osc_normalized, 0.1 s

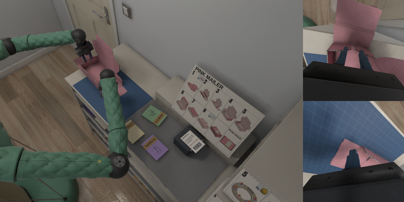R 754 -94 50, 1 19 -98, -70 70 13, 0. L 821 234 70, 6 -1 -100, 100 -4 6, 35. Base. Camera 364 -914 1253, 38 41 -83, 73 -68 0

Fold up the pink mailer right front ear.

[-0.067, 0.022, 0.007, 0.004, 0.039, -0.219, 0.99, 0.000, 0.000, 0.000, 0.000, 0.000, 0.000, 0.34, 0.000, 0.000, 0.000]
